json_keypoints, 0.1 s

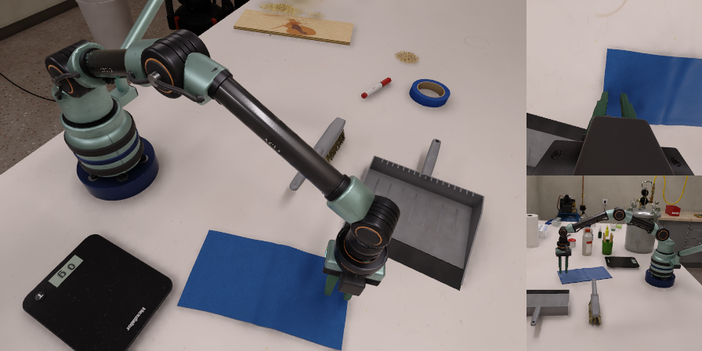R 567 -33 942, 1 0 -100, -97 -25 -1, 22. Camera 539 -268 1494, -30 56 -77, 87 49 1
{"arm": {"points": [565.6, -32.9, 1062.4, 587.1, -27.8, 942.6, 546.7, -38.2, 942.1]}}

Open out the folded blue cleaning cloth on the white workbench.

{"arm": {"points": [564.5, -33.5, 1052.4, 585.8, -28.3, 932.5, 545.4, -38.7, 932.2]}}
